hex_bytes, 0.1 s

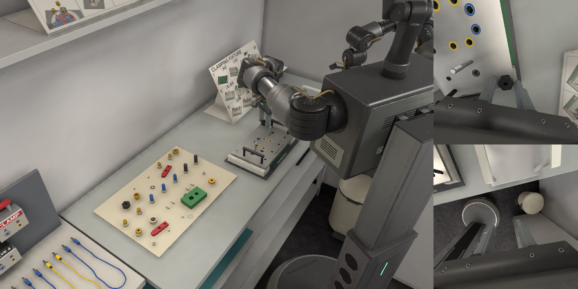R 563 843 1348, 0 100 0, 57 0 82, 44. L 224 971 1365, 0 100 0, -50 0 87, 37. Base. Camera 1043, 0 63 78, 100 0 0

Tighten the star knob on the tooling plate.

8008008008008008009A08008057F98007FDA83C97800800800
